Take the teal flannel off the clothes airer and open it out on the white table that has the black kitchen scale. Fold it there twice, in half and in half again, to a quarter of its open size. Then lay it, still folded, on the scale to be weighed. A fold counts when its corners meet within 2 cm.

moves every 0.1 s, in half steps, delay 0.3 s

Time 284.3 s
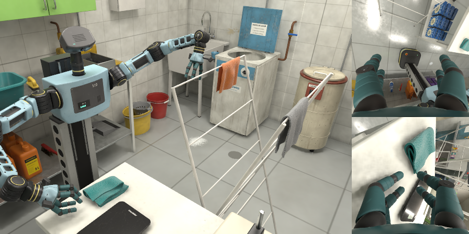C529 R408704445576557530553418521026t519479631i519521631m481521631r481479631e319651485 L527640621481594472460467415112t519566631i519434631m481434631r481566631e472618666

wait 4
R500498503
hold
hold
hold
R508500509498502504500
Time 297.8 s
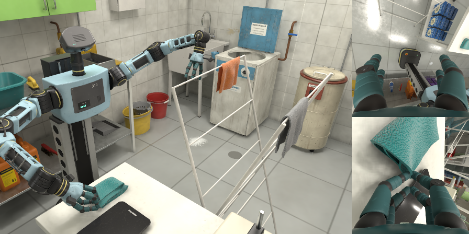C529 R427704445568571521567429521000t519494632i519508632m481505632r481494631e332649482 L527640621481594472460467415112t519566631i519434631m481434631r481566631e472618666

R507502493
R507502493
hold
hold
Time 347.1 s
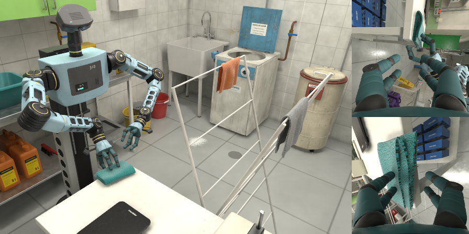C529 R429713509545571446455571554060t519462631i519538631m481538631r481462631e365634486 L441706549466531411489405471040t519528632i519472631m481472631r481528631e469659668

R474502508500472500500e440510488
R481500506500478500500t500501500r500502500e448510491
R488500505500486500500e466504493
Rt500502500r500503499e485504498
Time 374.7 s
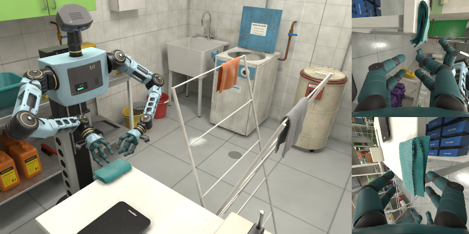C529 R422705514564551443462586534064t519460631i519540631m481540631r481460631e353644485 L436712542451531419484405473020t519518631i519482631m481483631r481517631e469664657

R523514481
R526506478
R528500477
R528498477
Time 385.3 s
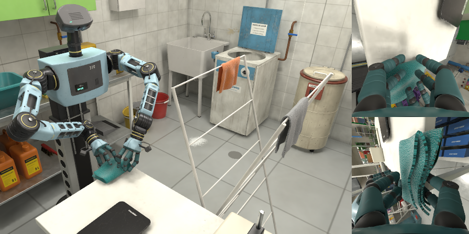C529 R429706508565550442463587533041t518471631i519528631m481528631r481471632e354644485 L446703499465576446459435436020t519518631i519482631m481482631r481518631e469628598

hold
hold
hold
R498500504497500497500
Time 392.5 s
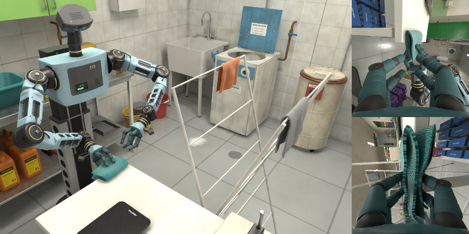C529 R426711511573521435484598514016t518484631i519516631m481516631r481484631e352659492 L441702541454537419481407468020t519518631i519482631m481482631r481518631e478650654

L480520508
hold
hold
hold
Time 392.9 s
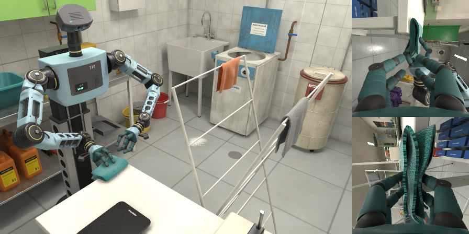C529 R426711511573521435484598514016t518484631i519516631m481516631r481484631e352659492 L435709543456526414488403477020t519518631i519482631m481482631r481518631e468665661

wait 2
L497500500
hold
L497500497
hold
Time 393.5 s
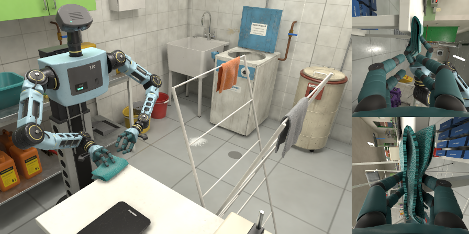C529 R426711511573521435484598514016t518484631i519516631m481516631r481484631e352659492 L434709543456525413489403478020t519518631i519482631m481482631r481518631e465667662

hold
hold
L496496501496494501500t500498500i500503500m500502500r500498500
L493496501493486501500t500497499i500506498m500504499r500495499
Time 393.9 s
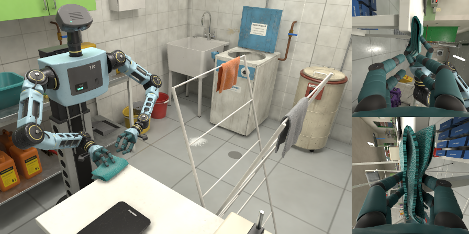C529 R426711511573521435484598514016t518484631i519516631m481516631r481484631e352659492 L434710543456525413489403478020t519518631i519482631m481482631r481518631e465667661

L487494498486474502500t500490496i500516493m500515494r500485494
L485492495483464502500t500497499i500506498m500505498r500495498
L482490495480458502500t500492497i500513495m500513495r500488495
L485490495480454502500t500502502i500498502m500499502r500501502
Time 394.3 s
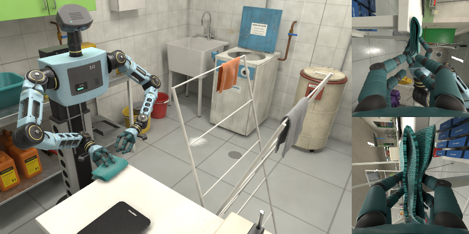C529 R426711511573521435484598514016t518484631i519516631m481516631r481484631e352659492 L433709543462521410491402481010t519514630i519488629m481487630r481513630e462670663

L485490495479452503500t500504503i500492504m500493504r500507504
L485490495479452503500t500505503
L485492495479452503500m500494502r500506502
L486494494481454504500
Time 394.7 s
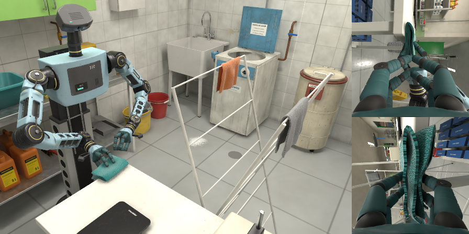C529 R426711511573521435484598514016t518484631i519516631m481516631r481484631e352659492 L431707541480512403495401489001t519511629i519494628m481492628r481508628e448679668

L490496490484460504500
L494498484489470502500i500499500
L498498477493482501500
L501500472
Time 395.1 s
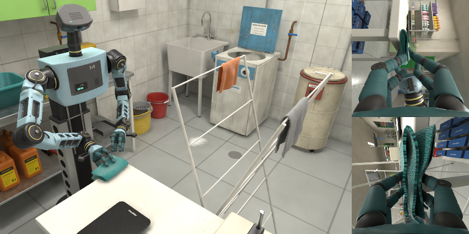C529 R426711511573521435484598514016t518484631i519516631m481516631r481484631e352659492 L429706540505500400499400500013t519515631i519486631m481485631r481514631e416687669

L503500468
L503500470
L502500473
L502502476
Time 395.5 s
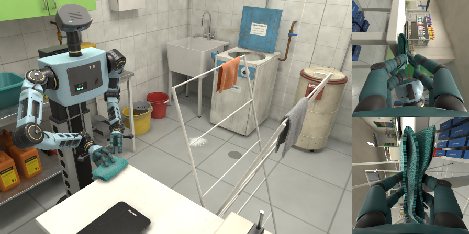C529 R426711511573521435484598514016t518484631i519516631m481516631r481484631e352659492 L429706536516496401499400504013t519515631i519485631m481485631r481515631e400688662

L504502480
L502502485
L502500487
L503500489
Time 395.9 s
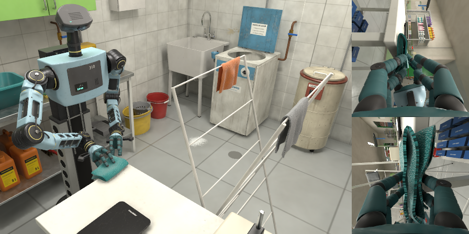C529 R426711511573521435484598514016t518484631i519516631m481516631r481484631e352659492 L430706531516496401500400504013t519515631i519485631m481485631r481515631e400689658

L503500489
L503500492
L503498492
L505496493
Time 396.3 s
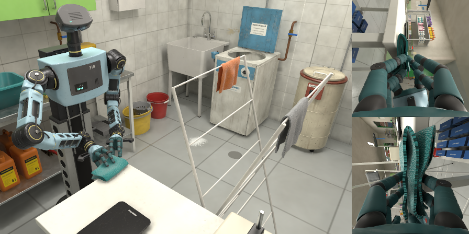C529 R426711511573521435484598514016t518484631i519516631m481516631r481484631e352659492 L430706529516496401500400504013t519515631i519485631m481485631r481515631e401690655

L503496494
hold
hold
hold
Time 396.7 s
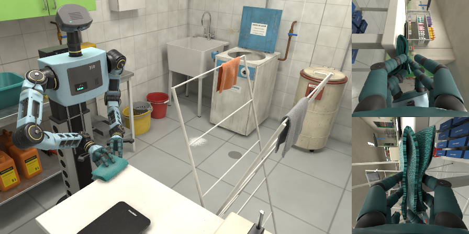C529 R426711511573521435484598514016t518484631i519516631m481516631r481484631e352659492 L431706527516496401499400504013t519515631i519485631m481485631r481515631e402691653

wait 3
L501500501
hold
Lm500499500
hold
hold
Lt500494500i500505500m500505500r500495500
L500496500m500505500
L500494500t500494500i500505500r500495500
L500494500t500494500i500506500m500505500r500495500
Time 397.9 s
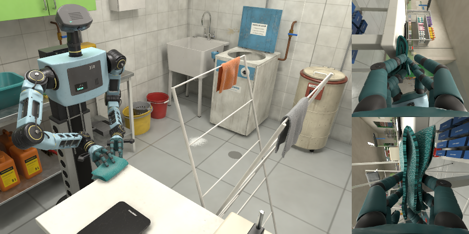C529 R426711511573521435484598514016t518484631i519516631m481516631r481484631e352659492 L431706527516496401500400504012t519514631i519486631m481485631r481514631e403691653

L500494500t500494500i500505500m500505500r500495500
L501494501t500494500i500506500m500505500r500495500
Lt500494500i500506500m500506500r500494500
L500496503t500495499i500507499m500507499r500493499
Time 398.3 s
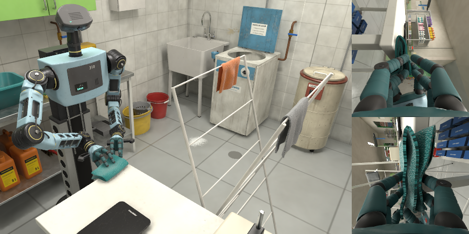C529 R426711511573521435484598514016t518484631i519516631m481516631r481484631e352659492 L431705526516496401500400504000t519507632i519491631m481490631r481509631e403691653

Li500508499m500508499r500492499
Lt500494497i500508496m500507497r500493497
Lt500491496i500514494m500513494r500487494
Lt500487494i500518491m500518491r500482491
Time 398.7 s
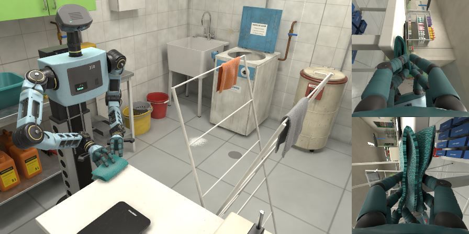C529 R426711511573521435484598514016t518484631i519516631m481516631r481484631e352659492 L432705526516496401500400504000t519504633i519492633m481491633r481508633e404691653

Lt500487494i500519491m500518491r500482491
Lm500518491
Lt500488494
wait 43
R499496501t500499500i500500501m500499500r500501500
R499494501t500497500i500503500m500503500r500497500e487504501
R501492501t500494500i500506500m500506500r500494500e482506501
R501492501t500494500i500506500m500507500r500494500e480508502
R500492500t500496500r500495500
R500494500
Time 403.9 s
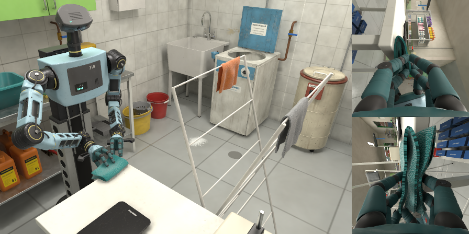C529 R426711511573521435484598514018t518482631i519517631m481516631r481483631e352659492 L432705526516496401500400504000t519503632i519493633m481492633r481507633e404691653

Rm500501500
R500496503 L497498503
L494498505
L493498507
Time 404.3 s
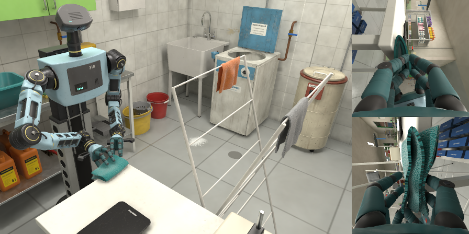C529 R426710511573521435484598514029t518477631i519522631m481523631r481477631e349660492 L432705526516496401500400504000t519503632i519493633m481492633r481507633e404691653

L493498507
L493496507
L491496505
L491498505
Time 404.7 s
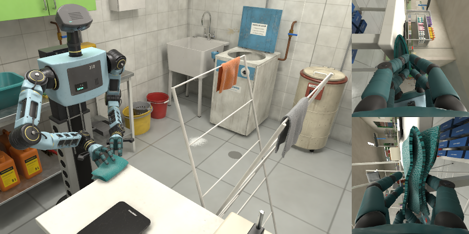C529 R426709511573521435484598514030t518477631i519523631m481523631r481477631e349660492 L431705527516496401500400504000t519503632i519493633m481492633r481507633e403691653

L493498507
hold
hold
hold
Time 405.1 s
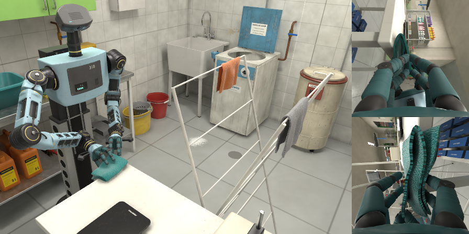C529 R426709511573521435484598514030t518477631i519523631m481523631r481477631e349660492 L430704527516496401500400504000t519503632i519493633m481492633r481507633e402690654

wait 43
L499500501
L499504501t500486493i500521489m500520490r500480490
L499506501i500522488m500521489r500480489
Rt500504500i500496500m500496500r500504500 L500510503
R499500501t500503499i500494498m500494498r500506498 L500510503r500480489
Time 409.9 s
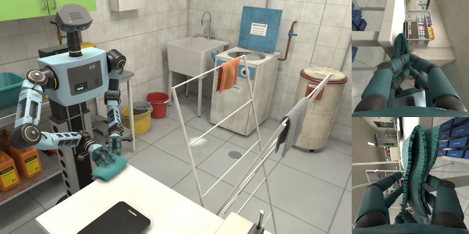C529 R426709511573521435484598514030t518477631i519523631m481523631r481477631e349660492 L429704528516496401500400504000t519503632i519493633m481492633r481507633e402690655

R499502501t500504500i500495500m500495500r500505500 L498510504
R499504501t500505500i500495500m500495500r500505500 L497508503
R500506503 L497508503
R498506504t500504500i500495500m500495500r500504500
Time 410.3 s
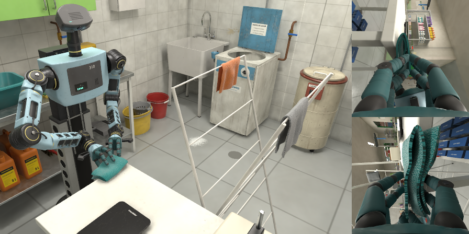C529 R426709511573521435484598514023t518480631i519519631m481520631r481480630e349660492 L429706528516496401500400504000t519503632i519493633m481492633r481506632e401690654

R498506504t500505500i500495500m500495500r500505500
Rt500505500i500494500m500495500r500505500
R499504501t500505500i500494500m500495500r500505500
R499502501t500506499i500493499m500494499r500506499
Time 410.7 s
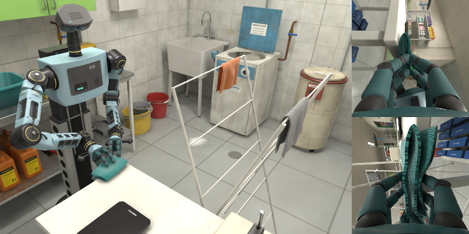C529 R426710511573521435484598514016t518484631i519516631m481516631r481484631e349660492 L429707528516496401500400504000t519503632i519493633m481492633r481506632e400690654

Rt500507499i500492499m500493499r500507499
Rt500502499i500497499m500493499r500508499
Rt500505498i500493497m500494498r500506498
Rt500510496i500486494m500488495r500513495
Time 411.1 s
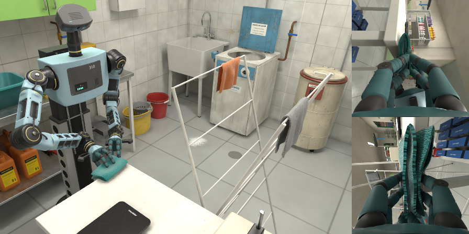C529 R426711511573521435484598514011t518486632i519514633m481514632r481485632e349661492 L429707528516496401500400504000t519503632i519493633m481492633r481506632e400690654

Rt500515494i500480491m500482491r500519491
Rt500515494i500479491m500480491r500520491
Rm500481491
hold
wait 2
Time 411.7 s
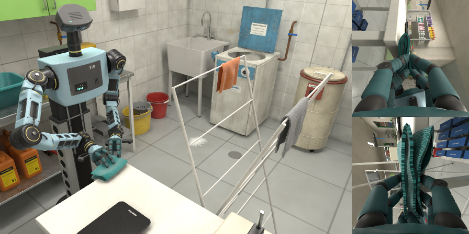C529 R426711511573521435484598514009t518487632i519511632m481512631r481487632e349661492 L429707528516496401500400504000t519503632i519493633m481492633r481506632e400690654

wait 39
Lt500490494i500518490m500517491r500484491
L500498503t500500497i500506495m500505496r500496496
Lt500510498i500494497m500495498r500507498
Lt500512499i500491499m500492499r500509499
L499498501m500492499r500509499
Lm500495500r500506500
Lm500498500r500502500
hold
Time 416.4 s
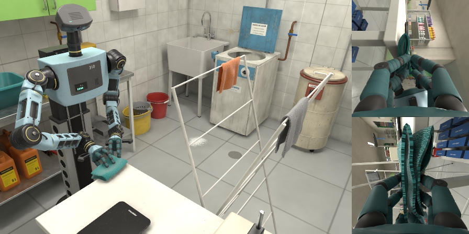C529 R426711511573521435484598514009t518487632i519511632m481512631r481487632e349661492 L429707528516496401500400504005t519511631i519490631m481488631r481511631e400690654

hold
L500496503
L500494503
L500494503
L500494503
L500494503
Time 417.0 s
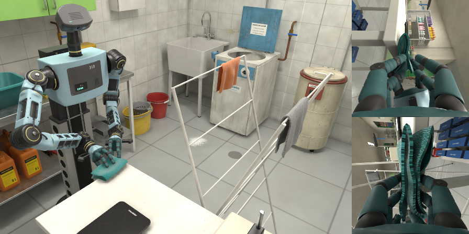C529 R426711511573521435484598514009t518487632i519511632m481512631r481487632e349661492 L429707528516496401500400504016t519516631i519484631m481484631r481516631e400690654

L500494506
L498494510
L497496517
L495498524
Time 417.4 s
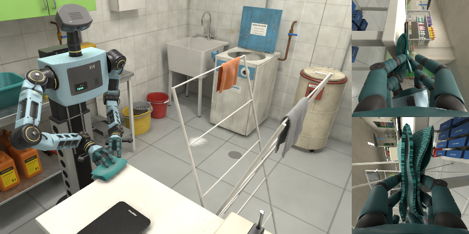C529 R426711511573521435484598514009t518487632i519511632m481512631r481487632e349661492 L429706528516496401500400504016t519516631i519484631m481484631r481516631e400690654

L496500528
L496500531501502499500t500502500i500498500m500498500r500502500
L499504531504512499500
L503506530507522499500
